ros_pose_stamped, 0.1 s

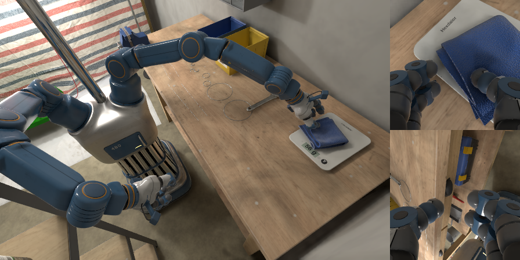R 581 116 104, -8 64 -76, 9 -76 -65, 25, tips 0 -25 116, 15 23 117, -15 23 118. L 600 703 53, 53 49 -69, 67 -75 -1, 37, tips 0 31 116, 15 -29 117, -15 -29 117. Camera 825 170 642, -58 18 -80, 47 87 -14
right_pose: {position: {x: 0.5809, y: 0.1162, z: 0.1044}, orientation: {x: -0.937, y: -0.056, z: 0.021, w: 0.345}}
right_gripper: {position: 0.0253}
right_thumb: {thumb_x: 0.0000, thumb_y: -0.0245, thumb_z: 0.1159}
right_index: {index_x: 0.0152, index_y: 0.0235, index_z: 0.1172}
right_middle: {middle_x: -0.0153, middle_y: 0.0234, middle_z: 0.1177}
left_pose: {position: {x: 0.6002, y: 0.7032, z: 0.0534}, orientation: {x: -0.860, y: -0.326, z: -0.364, w: 0.145}}
left_gripper: {position: 0.0374}
left_thumb: {thumb_x: 0.0000, thumb_y: 0.0306, thumb_z: 0.1159}
left_index: {index_x: 0.0152, index_y: -0.0292, index_z: 0.1174}
left_middle: {middle_x: -0.0153, middle_y: -0.0295, middle_z: 0.1172}

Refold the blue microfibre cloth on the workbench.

right_gripper: {position: 0.0258}
right_thumb: {thumb_x: 0.0000, thumb_y: -0.0249, thumb_z: 0.1159}
right_index: {index_x: 0.0150, index_y: 0.0241, index_z: 0.1179}
right_middle: {middle_x: -0.0153, middle_y: 0.0233, middle_z: 0.1177}
left_pose: {position: {x: 0.5996, y: 0.7013, z: 0.0539}, orientation: {x: -0.860, y: -0.325, z: -0.364, w: 0.145}}
left_gripper: {position: 0.0369}
left_thumb: {thumb_x: 0.0000, thumb_y: 0.0302, thumb_z: 0.1156}
left_index: {index_x: 0.0152, index_y: -0.0291, index_z: 0.1175}
left_middle: {middle_x: -0.0154, middle_y: -0.0295, middle_z: 0.1173}
